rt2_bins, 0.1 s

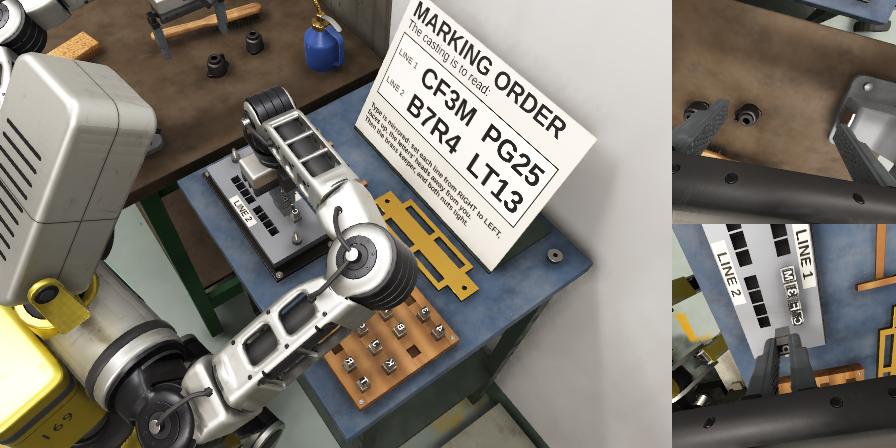R 397 -33 101, -1 -1 -100, 97 -24 -1, 12. L 518 323 164, 0 0 -100, -97 23 0, 110. Base. Camera 52 -487 912, 38 37 -85, 67 -74 -2

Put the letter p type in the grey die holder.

0 135 143 128 128 128 128 255 128 128 128 128 128 128 0 128 128 128
